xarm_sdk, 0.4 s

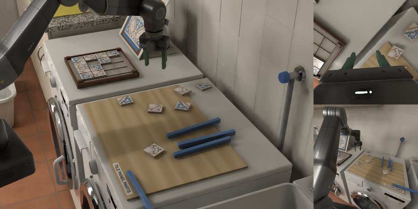R 763 43 91, 4 3 -100, 51 -86 0, 62. Base. Camera -176 -1273 928, 49 69 -54, 81 -59 -1
arm.set_servo_cartesian([762.7, 43.2, 90.5, -179.8, -3.1, 31.0])
arm.set_gripper_position(479)
base.move(0.0, 0.0, 0.0)

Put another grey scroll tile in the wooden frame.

arm.set_servo_cartesian([790.0, -45.7, 82.1, -179.9, -1.4, 14.8])
